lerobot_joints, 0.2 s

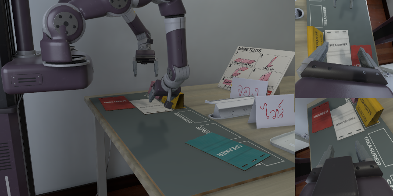R joints -3 65 -2 110 -91 -50 16, 431 5 103, 1 77 -64, 99 -10 -10, 69. L joints 23 34 49 54 -148 -72 -143, 450 235 169, -16 -62 -77, -98 20 4, 94. Torso joints 729. Base. Camera 29 -977 400, 32 91 -27, 94 -33 0
{"right_j1.pos": -3.4, "right_j2.pos": 64.7, "right_j3.pos": -1.6, "right_j4.pos": 110.4, "right_j5.pos": -91.0, "right_j6.pos": -50.0, "right_j7.pos": 15.8, "right_grip.pos": 73, "left_j1.pos": 23.4, "left_j2.pos": 34.3, "left_j3.pos": 48.8, "left_j4.pos": 54.2, "left_j5.pos": -148.1, "left_j6.pos": -72.1, "left_j7.pos": -142.5, "left_grip.pos": 100, "t1.pos": 729.5, "forward.pos": 0.0, "left.pos": 0.0, "turn_left.pos": 0.0}

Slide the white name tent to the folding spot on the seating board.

{"right_j1.pos": -11.2, "right_j2.pos": 65.6, "right_j3.pos": -4.1, "right_j4.pos": 104.8, "right_j5.pos": -94.1, "right_j6.pos": -44.0, "right_j7.pos": 22.8, "right_grip.pos": 73, "left_j1.pos": 23.4, "left_j2.pos": 34.3, "left_j3.pos": 48.7, "left_j4.pos": 54.2, "left_j5.pos": -148.1, "left_j6.pos": -72.1, "left_j7.pos": -142.6, "left_grip.pos": 100, "t1.pos": 729.5, "forward.pos": 0.1, "left.pos": 0.0, "turn_left.pos": 0.0}
